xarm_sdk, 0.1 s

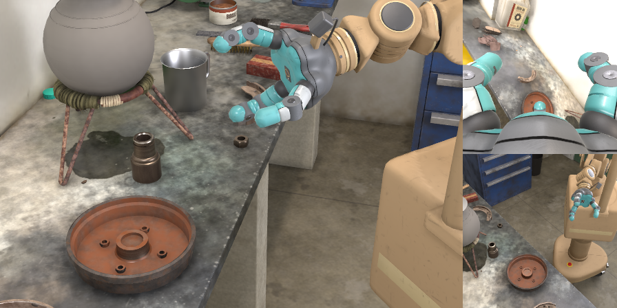R 143 447 410, 10 97 -21, 99 -9 6, 108, tips 0 -64 119, 56 32 120, -56 32 120. Camera -555 849 838, 74 -40 -55, -48 -87 -1
arm.set_servo_cartesian([142.6, 446.8, 409.9, 163.2, -77.6, 101.6])
arm.set_gripper_position(690)
arm.move_thumb(0.0, -63.9, 119.3)
arm.move_index(55.8, 32.2, 119.6)
arm.move_middle(-55.8, 32.2, 119.6)

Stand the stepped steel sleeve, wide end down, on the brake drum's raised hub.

arm.set_servo_cartesian([185.9, 439.1, 384.4, 156.6, -69.7, 109.4])
arm.set_gripper_position(566)
arm.move_thumb(0.0, -52.9, 119.3)
arm.move_index(45.8, 26.2, 119.6)
arm.move_middle(-45.8, 26.2, 119.6)
